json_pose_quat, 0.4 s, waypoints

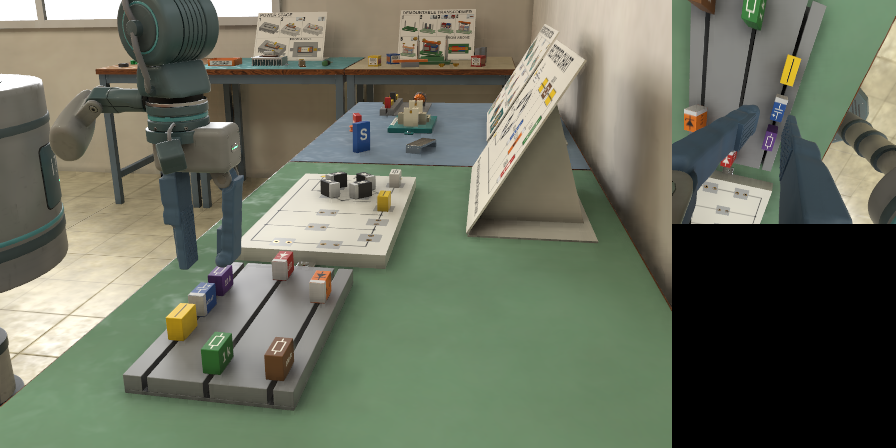R 315 -352 83, 1 1 -100, -84 54 0, 32. Base. Camera 221 -1076 356, 33 89 -32, 94 -35 -2
{"arm": {"position": [0.315, -0.352, 0.083], "rotation": [0.005, -0.479, 0.878, 0.001], "gripper": 0.032}, "base": [0.000, 0.000, 0.000]}

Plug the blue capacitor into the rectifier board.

{"arm": {"position": [0.308, -0.359, 0.073], "rotation": [0.000, -0.479, 0.878, 0.000]}}
